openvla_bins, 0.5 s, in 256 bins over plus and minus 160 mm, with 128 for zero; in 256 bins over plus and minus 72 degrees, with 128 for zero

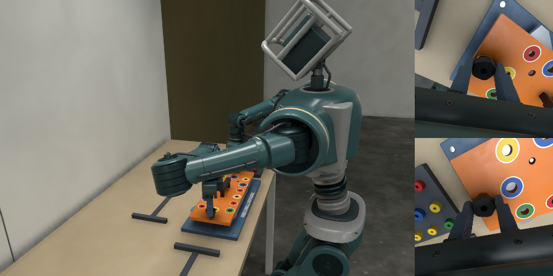R 128 123 1477, 3 94 33, -50 30 -81, 33. L 9 242 1154, 3 94 34, -1 -34 94, 33. Base. Camera 699, -4 -94 -34

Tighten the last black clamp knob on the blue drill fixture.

128 128 128 132 226 161 43 128 128 128 132 225 162 43 128 128 128
